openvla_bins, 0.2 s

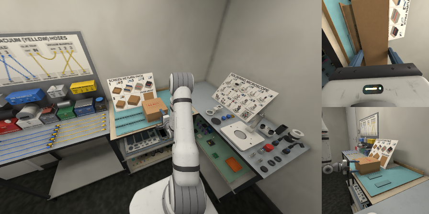R 2 61 894, -37 -48 79, -4 -84 -54, 73. Base. Head -22 40. Camera 695, 0 -77 -64

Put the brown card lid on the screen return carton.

128 130 130 129 127 128 165 128 128 128 128 128
